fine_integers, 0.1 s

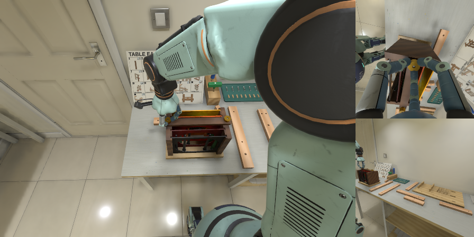R 367 271 231, -1 0 -100, 97 -23 -1, 19, tips 0 -18 146, 14 7 146, -17 8 146. Base. Camera 40 214 742, 54 2 -84, 5 -100 0
36688,27100,23090,-24594,-19437,95,1916,0,-1809,14619,1395,661,14590,-1730,837,14648,0,0,0

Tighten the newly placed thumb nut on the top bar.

36691,26984,23186,-24851,-19106,94,406,0,-103,13754,-1083,634,13291,-28,-1169,13321,1,-13,0
